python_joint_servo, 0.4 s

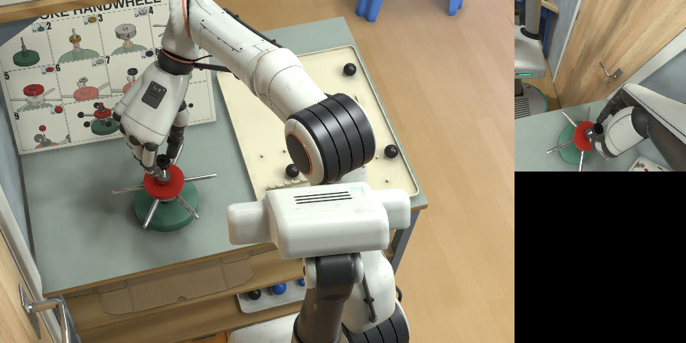R joints -13 20 93 1 103 -155, 496 220 1066, 0 0 -100, -62 79 0, 13, tips 22 42 176, 21 91 179, 9 62 91, -14 60 81, -31 58 74. Torso joints 540. Base. Camera -352 344 2333, 51 -19 -84, -30 -95 3
arm.servo_j([-0.234, 0.341, 1.628, 0.019, 1.803, -2.712])
arm.gripper.move(0.013)
arm.move_thumb(0.022, 0.042, 0.176)
arm.move_index(0.021, 0.091, 0.179)
arm.move_middle(0.009, 0.062, 0.091)
arm.move_ring(-0.014, 0.060, 0.081)
arm.move_little(-0.031, 0.058, 0.074)
torso.move(0.540)
base.move(0.000, 0.000, 0.000)

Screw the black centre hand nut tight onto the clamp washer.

arm.servo_j([-0.230, 0.339, 1.631, 0.017, 1.805, -2.715])
arm.gripper.move(0.000)
arm.move_thumb(0.023, 0.048, 0.175)
arm.move_index(0.022, 0.085, 0.177)
arm.move_middle(0.009, 0.063, 0.092)
